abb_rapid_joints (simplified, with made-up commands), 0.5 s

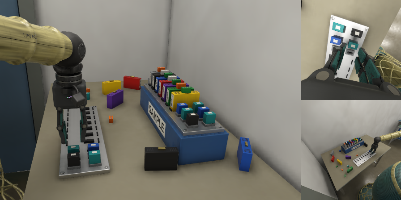R joints 137 67 42 136 -81 -75 -30, 502 -301 83, 0 0 -100, -100 -2 0, 36. Torso joints 555. Base. Camera 542 -950 435, 24 90 -37, 97 -24 5
MoveAbsJ [136.9,66.7,41.7,136.4,-81.1,-75.4,-30.1], v10, fine, tool0;
g_MoveTo 36.2;
Set_torso [555.2];
Set_base [0.0,0.0,0.0];

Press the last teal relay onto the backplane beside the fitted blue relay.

MoveAbsJ [130.7,50.4,48.1,136.0,-77.9,-66.9,-14.6], v300, fine, tool0;
g_MoveTo 42.2;
Set_base [-0.1,0.0,0.0];
